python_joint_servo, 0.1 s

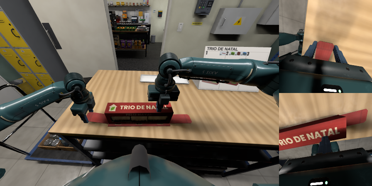R joints 96 33 -90 115 -84 91 -99, 382 -88 112, 0 0 -100, 1 -100 0, 0. L joints 58 55 -59 117 -108 107 -35, 400 265 37, 0 12 -99, 100 1 0, 55. Torso joints 409. Base. Head 0 41. Camera 112 0 445, 75 0 -66, 0 -100 0
right.servo_j([1.676, 0.582, -1.567, 2.004, -1.468, 1.585, -1.727])
right.gripper.move(0.000)
left.servo_j([1.014, 0.961, -1.038, 2.040, -1.891, 1.861, -0.609])
left.gripper.move(0.055)
torso.move(0.409)
base.move(0.000, 0.000, 0.000)
head.move(-0.001, 0.721)

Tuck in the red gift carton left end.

right.servo_j([1.664, 0.583, -1.576, 2.005, -1.481, 1.576, -1.727])
left.servo_j([1.075, 0.922, -1.089, 2.041, -1.897, 1.918, -0.565])
left.gripper.move(0.048)
torso.move(0.412)
